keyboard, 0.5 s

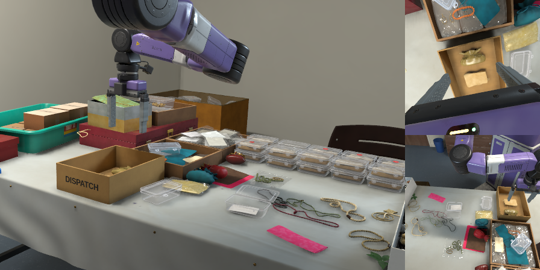R -217 303 1350, 0 100 0, 86 0 -50, 110. Camera 474, 1 23 97, 100 -5 0

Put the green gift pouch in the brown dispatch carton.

esc
